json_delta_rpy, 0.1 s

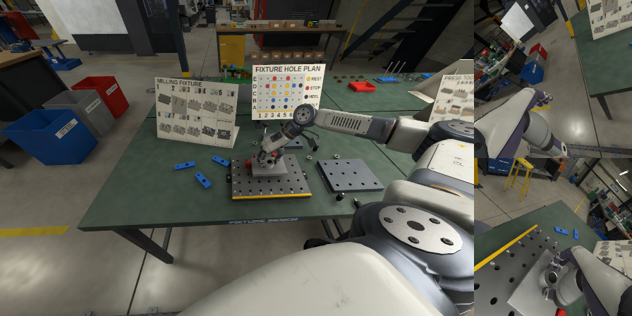R 442 -354 934, 0 0 -100, 30 95 0, 34, tips 15 21 124, 24 70 126, 6 70 125, -10 43 56, -22 42 51. L 413 464 1136, 0 0 -100, -100 0 0, 96, tips 15 12 123, 21 -106 124, 4 -106 125, -13 -107 122, -28 -104 102. Base. Head -28 47. Camera 122 -38 1416, 61 -32 -73, -47 -88 0

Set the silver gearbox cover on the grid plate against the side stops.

{"right": {"position": {"x": 1.4, "y": 0.7, "z": -0.8}, "grip": 0.20}}
